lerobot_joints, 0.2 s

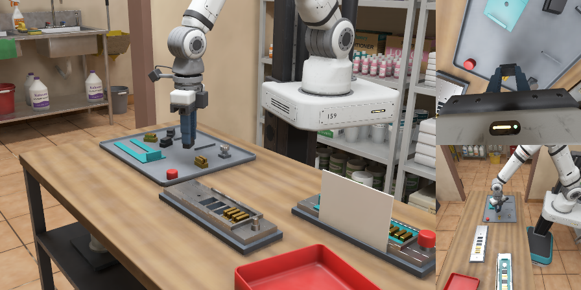R joints 70 35 109 0 35 -123, 235 -479 952, 0 0 -100, -80 60 0, 26. Torso joints 580. Base. Camera 1274 -756 1316, -89 30 -34, 32 95 0
{"j1.pos": 69.8, "j2.pos": 35.5, "j3.pos": 108.9, "j4.pos": -0.2, "j5.pos": 35.5, "j6.pos": -123.1, "grip.pos": 24, "t1.pos": 580.0, "forward.pos": 0.0, "left.pos": 0.0, "turn_left.pos": 0.0}

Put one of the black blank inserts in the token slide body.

{"j1.pos": 64.0, "j2.pos": 36.7, "j3.pos": 103.5, "j4.pos": -0.2, "j5.pos": 39.7, "j6.pos": -110.7, "grip.pos": 18, "t1.pos": 579.9, "forward.pos": 0.0, "left.pos": 0.0, "turn_left.pos": 0.0}
